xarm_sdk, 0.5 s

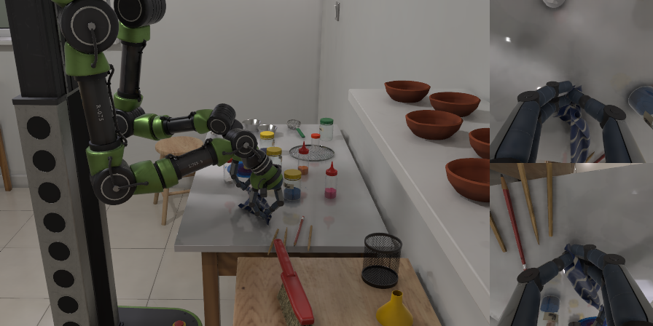R 468 -32 49, -1 13 -99, -100 -2 1, 0, tips 0 -4 142, 12 7 144, -12 7 145. L 394 162 48, 0 -1 -100, 98 21 -1, 0, tips 0 4 141, 12 -7 145, -12 -6 145. Base. Camera 507 -1347 728, -7 93 -37, 100 7 -1
right.set_servo_cartesian([467.5, -32.3, 48.8, 179.4, 7.7, -89.0])
right.set_gripper_position(0)
right.move_thumb(0.0, -3.9, 141.6)
right.move_index(11.5, 6.9, 144.4)
right.move_middle(-11.5, 7.1, 144.9)
left.set_servo_cartesian([393.8, 161.7, 48.2, -179.7, 0.3, 102.2])
left.set_gripper_position(0)
left.move_thumb(0.0, 4.0, 141.2)
left.move_index(11.5, -7.3, 144.7)
left.move_middle(-11.5, -6.2, 144.7)
base.move(0.0, 0.0, 0.0)

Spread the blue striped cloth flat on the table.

right.set_servo_cartesian([471.7, -27.6, 40.1, 179.6, 8.1, -89.5])
right.move_thumb(0.0, 10.0, 133.6)
right.move_index(11.5, -6.0, 138.4)
right.move_middle(-11.5, -5.6, 139.2)
left.set_servo_cartesian([401.9, 167.9, 37.0, -179.9, 0.3, 102.5])
left.move_thumb(0.0, -8.7, 134.8)
left.move_index(11.5, 5.6, 138.7)
left.move_middle(-11.5, 6.4, 138.3)
base.move(0.0, -0.1, 0.0)
